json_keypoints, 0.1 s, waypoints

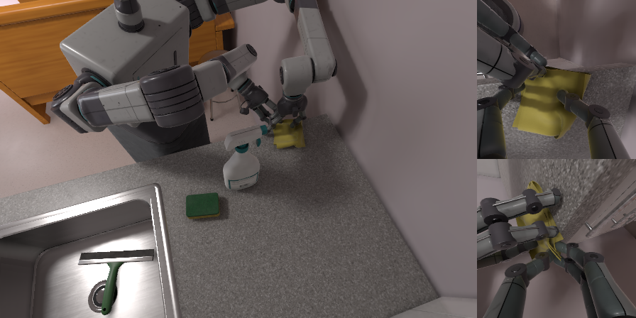R 537 102 916, 82 -4 -57, -57 2 -82, 0, tips 0 -8 146, 12 6 147, -12 2 147. L 588 89 934, 11 8 -99, 79 60 13, 63, tips 0 9 145, 12 -56 147, -12 -88 140. Camera 664 -423 1602, -23 41 -88, 88 47 -1
{"right": {"points": [439.3, 106.9, 985.3, 543.2, 101.7, 924.5, 531.7, 102.2, 908.1], "thumb": [0.0, -7.8, 145.8], "index": [11.5, 5.6, 147.3], "middle": [-11.5, 2.0, 146.6]}, "left": {"points": [575.5, 79.6, 1053.4, 621.4, 113.7, 939.9, 555.2, 64.0, 929.0], "thumb": [0.0, 8.8, 145.1], "index": [11.5, -55.5, 146.5], "middle": [-11.5, -87.9, 139.8]}}

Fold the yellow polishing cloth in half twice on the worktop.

{"right": {"points": [439.4, 107.5, 985.1, 543.2, 101.8, 924.3, 531.7, 102.5, 907.8], "thumb": [0.0, -1.3, 143.3], "index": [11.5, -0.9, 144.8], "middle": [-11.5, -1.5, 145.1]}, "left": {"points": [572.0, 76.0, 1051.6, 620.8, 113.3, 940.6, 556.4, 64.6, 926.3], "thumb": [0.0, 9.5, 145.3], "index": [11.5, -54.3, 146.9], "middle": [-11.5, -87.4, 139.6]}}
